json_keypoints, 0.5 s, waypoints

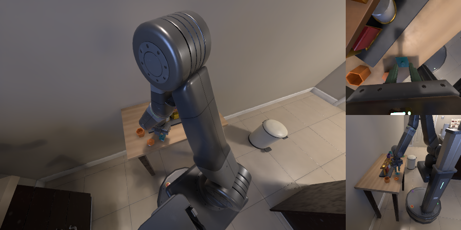R 15 382 869, 0 0 -100, 54 -84 1, 30. Base. Head 54 52. Camera -128 63 1519, 36 50 -79, 81 -58 0
{"arm": {"points": [14.4, 382.3, 988.5, 1.4, 402.6, 868.4, 28.3, 360.9, 868.7]}, "base": [0.0, 0.0, 0.000], "head": [0.950, 0.915]}

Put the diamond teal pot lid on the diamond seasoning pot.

{"arm": {"points": [14.9, 383.6, 965.1, 1.4, 404.2, 845.1, 28.3, 362.5, 845.1]}}
